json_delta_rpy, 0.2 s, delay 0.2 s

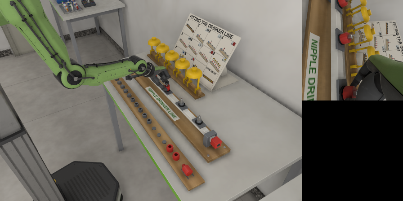R 562 -219 98, 30 -46 -83, 84 54 0, 11, tips 15 29 124, 15 65 125, 7 44 69, -10 40 61. Base. Camera -48 -939 786, 45 63 -63, 78 -62 -7

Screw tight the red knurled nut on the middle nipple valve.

{"arm": {"position": {"x": -0.3, "y": -0.3, "z": 0.2}, "rotation": {"roll": 4.1, "pitch": 2.1, "yaw": -4.8}, "grip": 0.00, "middle": {"middle_x": 0.1, "middle_y": 0.1, "middle_z": -2.4}, "ring": {"ring_x": 0.0, "ring_y": 0.8, "ring_z": -2.5}}}
